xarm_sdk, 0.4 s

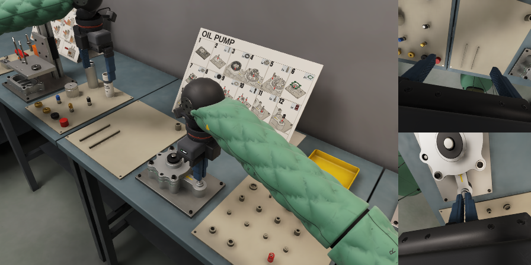R 665 -55 859, 0 0 -100, 100 0 0, 5. L 699 361 981, -1 0 -100, 0 -100 0, 110. Base. Camera 251 -380 1388, 62 50 -61, 64 -77 3
right.set_servo_cartesian([664.9, -55.5, 859.2, -180.0, -0.1, 89.8])
right.set_gripper_position(37)
left.set_servo_cartesian([698.7, 360.7, 981.4, -179.8, 0.3, 0.1])
left.set_gripper_position(849)
base.move(0.0, 0.0, 0.0)

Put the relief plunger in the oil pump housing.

right.set_servo_cartesian([665.5, -55.7, 850.8, -180.0, -0.1, 89.9])
right.set_gripper_position(41)
left.set_servo_cartesian([698.6, 360.5, 981.6, -179.8, 0.3, 0.1])
base.move(0.1, 0.0, 0.0)
